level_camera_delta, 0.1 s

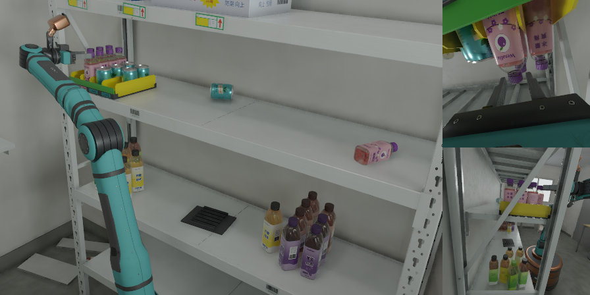R -548 387 1793, 70 7 71, -71 0 70, 41. Base. Camera 1043, 2 40 92, 100 -5 0

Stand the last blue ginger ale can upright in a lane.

R492500478499503502500 B500500500
